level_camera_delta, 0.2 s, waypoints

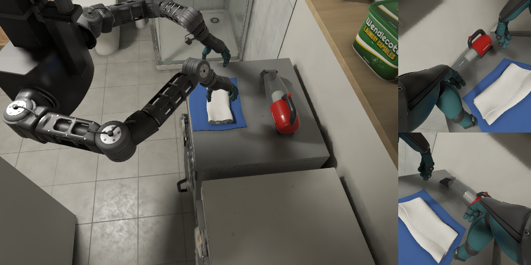R 95 861 723, 0 100 0, 96 0 29, 75, tips 15 2 124, 21 92 126, 4 92 125, -13 92 122. L 78 861 916, 1 100 -1, -99 1 13, 75, tips 15 -2 124, 21 -92 125, 4 -92 125, -13 -92 122. Base. Camera 1873, 1 84 54, 100 -1 0

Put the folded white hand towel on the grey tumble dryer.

R498498500500500500501t500500500i500500500m500499500r500500500 L499498500500500500501t500500500i500500500m500500500 B500500500
